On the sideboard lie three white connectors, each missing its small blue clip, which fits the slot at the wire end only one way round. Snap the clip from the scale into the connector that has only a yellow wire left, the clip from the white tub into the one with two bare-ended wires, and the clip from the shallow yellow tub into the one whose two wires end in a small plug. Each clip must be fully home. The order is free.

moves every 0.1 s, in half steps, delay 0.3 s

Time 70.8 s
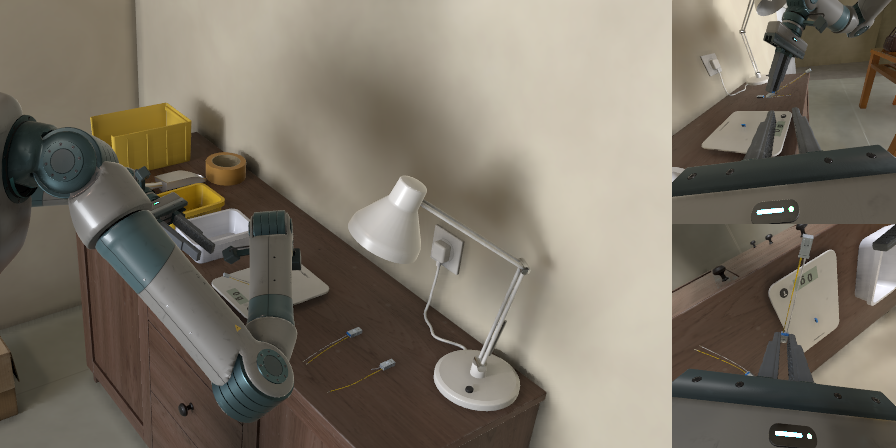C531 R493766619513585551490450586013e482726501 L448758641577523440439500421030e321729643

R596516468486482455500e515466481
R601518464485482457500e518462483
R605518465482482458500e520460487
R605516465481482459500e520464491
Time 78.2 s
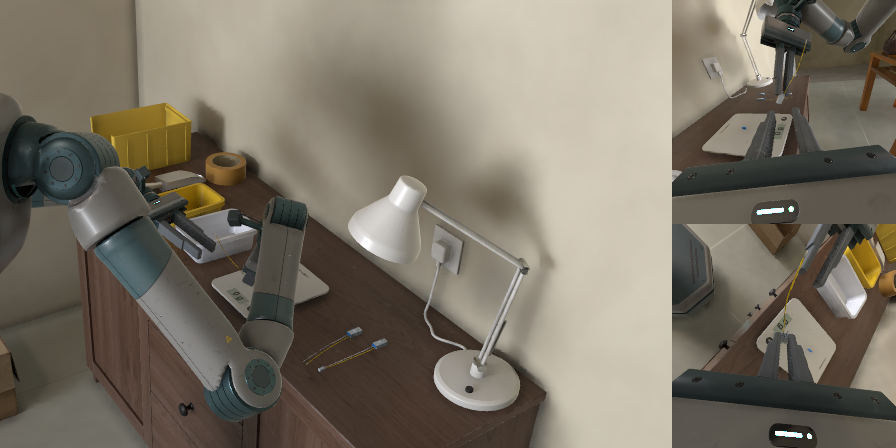C531 R472760624472582549535461585013e478738514 L448757641577521440439500421030e321730642

R446478532495512549500
R446478532496512547500
R445478534495510544500
R446480537497510538500
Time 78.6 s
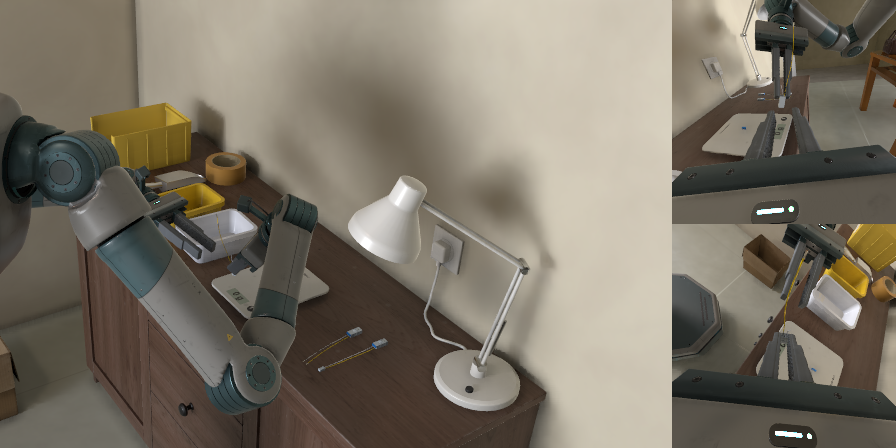C531 R463757629454574549549476584013e477742521 L448757641577521440439500421030e321730642

R450486534497508531500e472530537
R456488529498506522500
R467492519498504515500
R481494512
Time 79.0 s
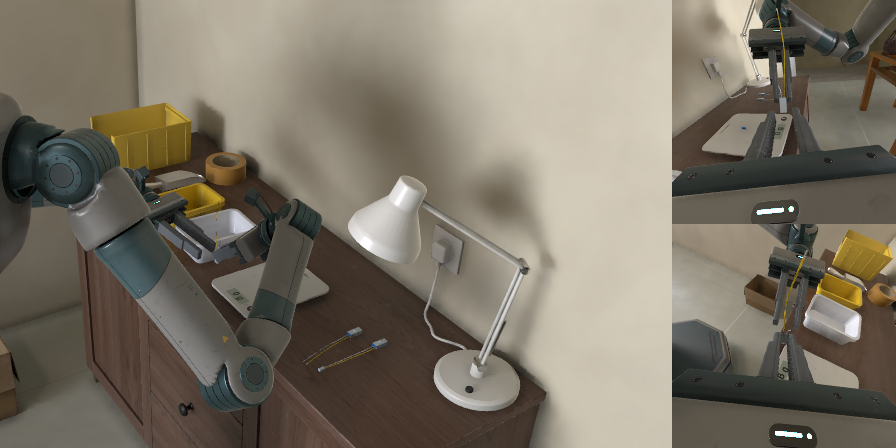C531 R455754635439561550559492581013e474746527 L448757641577521440439500421030e321730642

hold
hold
hold
L497498498500500500470
